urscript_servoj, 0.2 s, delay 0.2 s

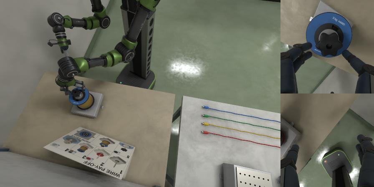R joints 13 -7 133 -141 92 -68, 474 -237 1065, 34 -6 -94, -45 -88 -11, 126, tips 0 -75 146, 12 74 147, -12 74 147. L joints -17 30 92 18 -85 156, 636 10 1089, -1 0 -100, 70 -71 -1, 68, tips 0 43 145, 12 -42 146, -12 -42 146. Torso joints 735. Base. Camera 719 539 1836, -33 -21 -92, -52 85 -1
servoj([0.2227, -0.1273, 2.3164, -2.4561, 1.6014, -1.1886]) # right
rq_move(0) # right
set_thumb([0.000, -0.075, 0.146]) # right
set_index([0.012, 0.074, 0.147]) # right
set_middle([-0.012, 0.074, 0.147]) # right
servoj([-0.3010, 0.5166, 1.5979, 0.3177, -1.4907, 2.7278]) # left
rq_move(118) # left
set_thumb([0.000, 0.043, 0.145]) # left
set_index([0.012, -0.042, 0.146]) # left
set_middle([-0.012, -0.042, 0.146]) # left
set_torso([0.735])
set_base([0.000, 0.000, 0.0000])

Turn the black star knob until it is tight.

servoj([0.2246, -0.1284, 2.3177, -2.4543, 1.6024, -1.1895]) # right
servoj([-0.2855, 0.5359, 1.5629, 0.2854, -1.4547, 2.7637]) # left
rq_move(117) # left
set_middle([-0.012, -0.043, 0.146]) # left
set_base([0.000, 0.000, 0.0001])
